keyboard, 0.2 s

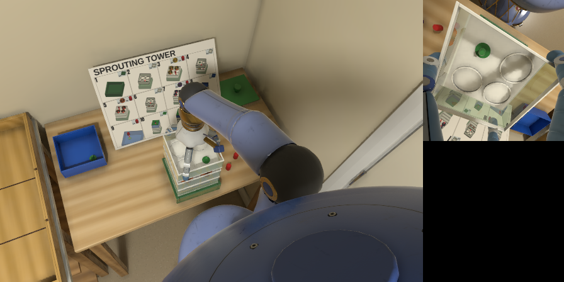R 12 853 455, 0 100 0, -93 0 -37, 142, tips 0 -82 145, 77 43 141, -76 43 142. Base. Camera 1047, 7 86 50, 100 -9 0

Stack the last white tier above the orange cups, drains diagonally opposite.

> f6 x1 thumb 0 -1 0 index -1 1 1
